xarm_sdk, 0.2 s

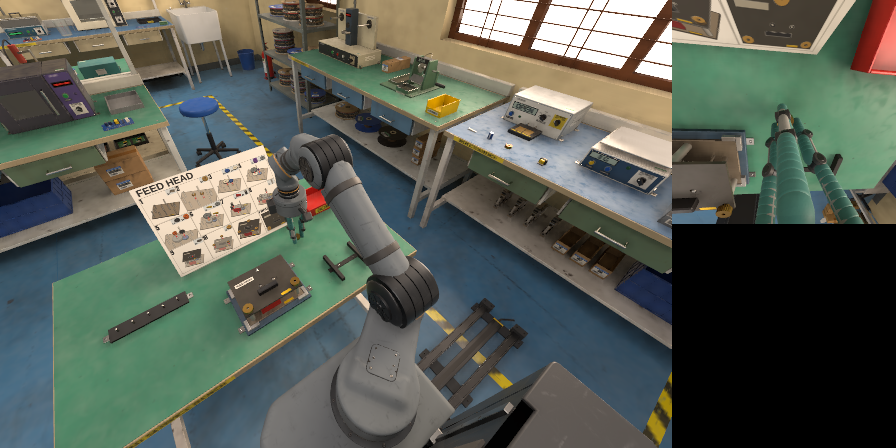R 599 -133 41, 0 0 -100, 74 -67 0, 25. Base. Camera 5 121 761, 56 -40 -72, -58 -81 0
arm.set_servo_cartesian([599.0, -133.2, 40.6, 179.9, -0.1, 47.6])
arm.set_gripper_position(166)
base.move(0.0, 0.0, 0.0)

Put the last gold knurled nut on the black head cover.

arm.set_servo_cartesian([588.5, -108.4, 59.6, 179.9, -0.1, 66.6])
arm.set_gripper_position(114)
base.move(0.0, -0.1, 0.0)
